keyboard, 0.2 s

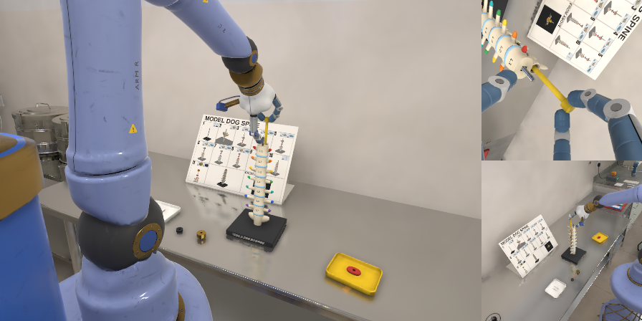R 75 176 799, 30 68 67, 28 -73 62, 46, tips 0 -61 146, 13 9 147, -14 9 147. Base. Camera 525, 1 35 94, 100 -4 0

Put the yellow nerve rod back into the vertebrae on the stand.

> f8 x15
